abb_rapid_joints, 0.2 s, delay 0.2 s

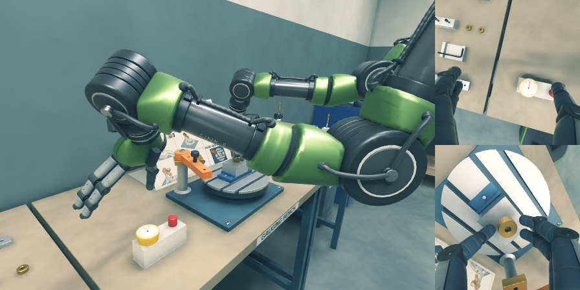R joints -34 39 53 -26 -78 -116, 610 113 137, -17 8 -98, -87 45 19, 34, tips 0 -26 146, 12 25 146, -12 25 146. L joints 45 14 96 41 -106 63, 510 535 181, 37 22 -90, 26 -96 -13, 126, tips 0 75 145, 12 -74 147, -12 -74 147. Torso joints 801. Base. Camera 72 688 427, 70 -64 -31, -66 -75 3
T_ROB_R: MoveAbsJ [-34.4,39.2,52.8,-26.0,-78.4,-116.3], vmax, fine, tool0;
T_ROB_R: g_MoveTo 34.5;
T_ROB_R: Set_thumb [0.0,-26.4,146.0];
T_ROB_R: Set_index [11.5,25.1,146.1];
T_ROB_R: Set_middle [-11.5,25.2,146.2];
T_ROB_L: MoveAbsJ [45.2,14.4,96.0,40.8,-105.6,62.7], vmax, fine, tool0;
T_ROB_L: g_MoveTo 126.1;
T_ROB_L: Set_thumb [0.0,75.2,145.4];
T_ROB_L: Set_index [11.5,-74.1,146.5];
T_ROB_L: Set_middle [-11.5,-74.1,146.5];
Set_torso [801.3];
Set_base [0.0,0.0,0.0];

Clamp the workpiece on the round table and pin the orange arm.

T_ROB_R: MoveAbsJ [-33.7,37.0,56.6,-17.8,-69.5,-142.1], vmax, fine, tool0;
T_ROB_R: g_MoveTo 33.9;
T_ROB_R: Set_thumb [0.0,-26.0,145.7];
T_ROB_R: Set_index [11.5,24.8,146.1];
T_ROB_R: Set_middle [-11.5,24.7,146.2];
Set_base [0.1,0.0,0.0];
